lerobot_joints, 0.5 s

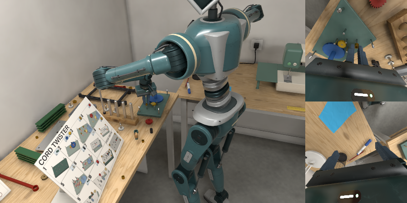R joints 71 88 -96 135 -109 73 -130, 274 -332 150, 0 0 -100, 0 100 0, 110. L joints 72 38 -109 116 52 -65 59, 371 105 69, 18 -10 -98, 50 87 1, 11. Torso joints 480. Base. Camera -526 931 869, 60 -58 -55, -73 -68 -7
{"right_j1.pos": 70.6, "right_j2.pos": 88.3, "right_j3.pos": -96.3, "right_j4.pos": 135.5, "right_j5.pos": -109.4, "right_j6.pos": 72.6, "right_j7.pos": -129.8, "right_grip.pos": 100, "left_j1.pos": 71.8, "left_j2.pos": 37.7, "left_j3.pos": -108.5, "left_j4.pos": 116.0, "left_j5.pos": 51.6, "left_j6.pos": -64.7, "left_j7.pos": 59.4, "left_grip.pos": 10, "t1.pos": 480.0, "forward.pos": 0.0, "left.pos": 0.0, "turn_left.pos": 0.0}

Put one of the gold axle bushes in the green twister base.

{"right_j1.pos": 70.6, "right_j2.pos": 88.3, "right_j3.pos": -96.3, "right_j4.pos": 135.5, "right_j5.pos": -109.4, "right_j6.pos": 72.7, "right_j7.pos": -129.7, "right_grip.pos": 100, "left_j1.pos": 71.0, "left_j2.pos": 37.5, "left_j3.pos": -108.8, "left_j4.pos": 115.0, "left_j5.pos": 50.9, "left_j6.pos": -64.1, "left_j7.pos": 59.3, "left_grip.pos": 8, "t1.pos": 479.9, "forward.pos": 0.0, "left.pos": 0.0, "turn_left.pos": 0.0}
